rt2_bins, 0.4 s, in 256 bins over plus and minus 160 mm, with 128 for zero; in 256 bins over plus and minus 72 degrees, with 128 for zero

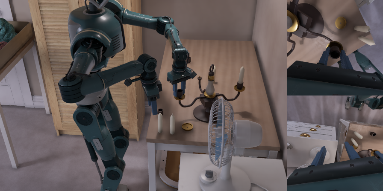R 317 -376 1082, 8 2 -100, -29 96 -1, 60. L 429 -96 977, 0 0 -100, -83 -56 0, 34. Base. Camera 398 -1610 1940, -8 84 -54, 100 7 -3

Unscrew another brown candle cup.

0 128 128 128 128 128 128 115 128 128 128 128 128 128 194 128 128 128
